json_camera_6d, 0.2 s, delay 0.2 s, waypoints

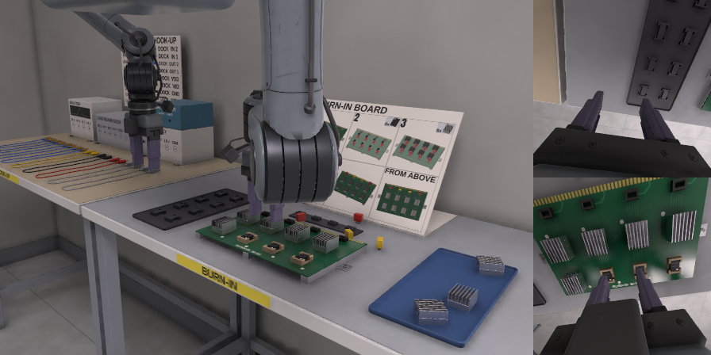R -2 70 957, -2 96 27, 74 19 -64, 46. L -303 -39 1187, -1 97 26, 74 18 -65, 60. Base. Camera 403, 1 -96 -26
{"right": {"position": [-0.002, 0.070, 0.957], "rotation": [0.671, -0.188, 0.717, 0.741, 0.193, -0.643], "gripper": 0.046}, "left": {"position": [-0.303, -0.039, 1.187], "rotation": [0.675, -0.187, 0.714, 0.738, 0.181, -0.650], "gripper": 0.060}, "base": [0.000, 0.000, 0.000]}

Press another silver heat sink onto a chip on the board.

{"right": {"position": [0.070, 0.083, 0.913], "rotation": [0.678, -0.185, 0.711, 0.735, 0.191, -0.651], "gripper": 0.046}, "left": {"position": [-0.302, -0.038, 1.187], "rotation": [0.675, -0.193, 0.712, 0.738, 0.188, -0.648], "gripper": 0.060}, "base": [0.000, 0.000, 0.000]}
